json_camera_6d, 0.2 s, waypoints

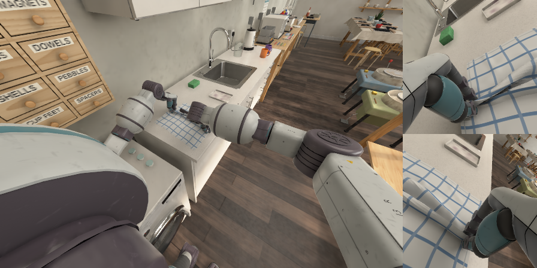R 37 -26 829, 0 65 76, 62 -59 51, 0, tips 22 45 153, 30 62 155, 7 59 152. L -204 -172 957, -3 64 77, -38 70 -60, 0, tips 22 -45 154, 31 -62 155, 7 -58 153. Head 33 49. Camera 1534, 0 -66 -75
{"right": {"position": [0.037, -0.026, 0.829], "rotation": [-0.785, -0.472, 0.402, 0.620, -0.593, 0.513], "gripper": 0.000, "thumb": [0.022, 0.045, 0.153], "index": [0.030, 0.062, 0.155], "middle": [0.007, 0.059, 0.152]}, "left": {"position": [-0.204, -0.172, 0.957], "rotation": [0.923, 0.314, -0.223, -0.383, 0.699, -0.603], "gripper": 0.000, "thumb": [0.022, -0.045, 0.154], "index": [0.031, -0.062, 0.155], "middle": [0.007, -0.058, 0.153]}, "head": [0.576, 0.849]}

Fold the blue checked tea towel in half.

{"right": {"position": [0.039, -0.042, 0.813], "rotation": [-0.782, -0.474, 0.405, 0.623, -0.592, 0.511], "gripper": 0.000, "thumb": [0.026, 0.079, 0.139], "index": [0.029, 0.039, 0.143], "middle": [0.007, 0.053, 0.149]}, "left": {"position": [-0.198, -0.190, 0.944], "rotation": [0.916, 0.326, -0.234, -0.400, 0.694, -0.599], "gripper": 0.000, "thumb": [0.025, -0.081, 0.138], "index": [0.028, -0.038, 0.144], "middle": [0.007, -0.051, 0.149]}, "head": [0.576, 0.849]}
